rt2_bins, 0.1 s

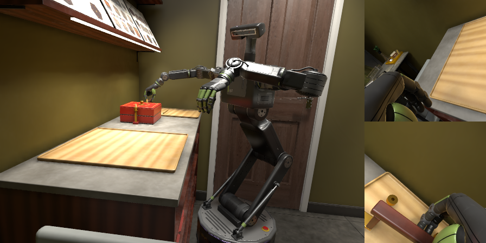R 378 -701 955, 5 -2 -100, 87 -49 6, 17, tips 16 29 124, 23 61 125, 6 61 125, -10 42 56, -22 42 51. L 502 293 1048, 20 5 -98, -95 -22 -21, 24, tips 15 -27 124, 21 -66 125, 4 -67 126, -12 -66 122, -27 -69 109. Base. Camera 1006 1049 1196, -46 -86 -22, -89 46 4

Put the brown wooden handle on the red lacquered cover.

0 128 128 130 128 128 128 250 128 128 128 128 128 128 128 128 128 128 128 128 128 128 128 128 128 128 128 128 128 190 128 128 128 128 128 128 128 128 128 128 128 128 128 128 128 128 128 128
